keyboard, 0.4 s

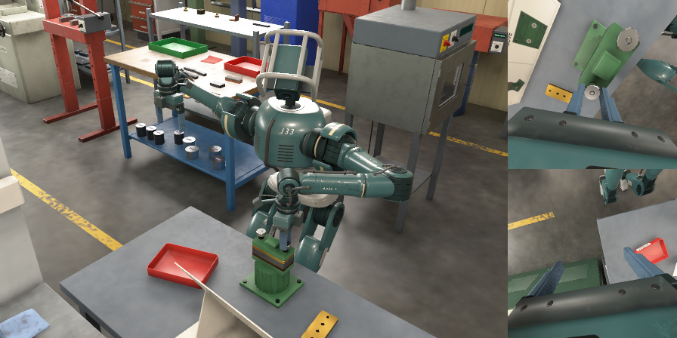R -301 702 1554, 0 100 0, 76 0 -65, 110. L 96 868 1080, 0 100 1, 38 0 92, 28. Base. Camera 1867, 0 50 87, 100 0 0

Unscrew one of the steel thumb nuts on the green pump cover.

L> z15
